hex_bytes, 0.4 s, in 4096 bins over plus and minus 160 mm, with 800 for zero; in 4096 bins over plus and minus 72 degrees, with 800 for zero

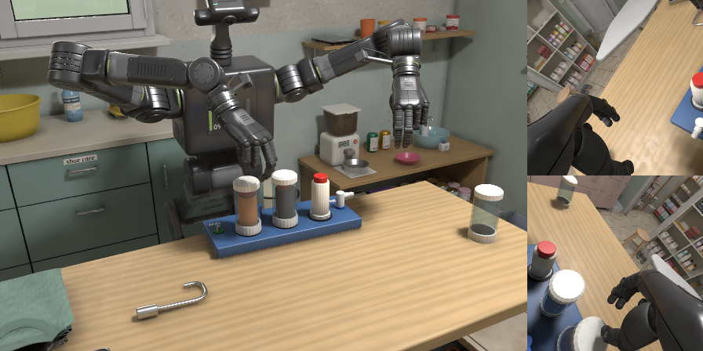R -30 392 955, 0 100 0, 79 0 -61, 32, tips 15 24 125, 24 70 125, 6 70 125, -10 40 66, -21 39 59. L 299 362 1068, 0 100 0, 10 0 99, 60, tips 15 -10 124, 23 -84 126, 6 -84 125, -10 -40 66, -21 -39 60. Camera 576, -1 39 92, 100 3 0

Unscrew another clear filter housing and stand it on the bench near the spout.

81078D7EE7FF80599D84F7FE7B18018008528018018528028008008008008008007FF7FF801800800801603800800800800800800800800800800800800800800800
